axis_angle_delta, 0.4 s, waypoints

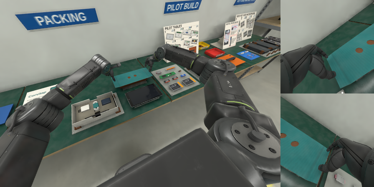R 656 -349 85, 0 20 -98, 100 1 0, 33, tips 13 8 105, 13 71 105, 6 36 62, -8 33 55, -18 33 50. L 652 -78 99, 0 -17 -98, -100 3 0, 32, tips 13 -8 104, 13 -70 105, 6 -36 62, -9 -34 55, -18 -33 50. Base. Camera 124 -35 525, 57 -27 -77, -43 -91 0

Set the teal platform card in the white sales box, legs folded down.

right position: 0.1 0.0 -0.3; thumb: 0.0 -0.1 0.0; index: 0.0 0.0 -0.1; middle: 0.0 0.0 0.0; ring: 0.0 0.0 0.1; little: 0.0 0.0 0.0
left position: 0.4 -0.5 -2.0; rotation: -0.47 0.17 0.87 2.0; gripper: 3.2; thumb: 0.0 0.0 0.0; index: 0.0 0.0 0.0; middle: 0.0 0.0 0.0; ring: 0.0 0.0 0.0; little: 0.0 0.0 0.0
base: 0.0 0.0 0.0
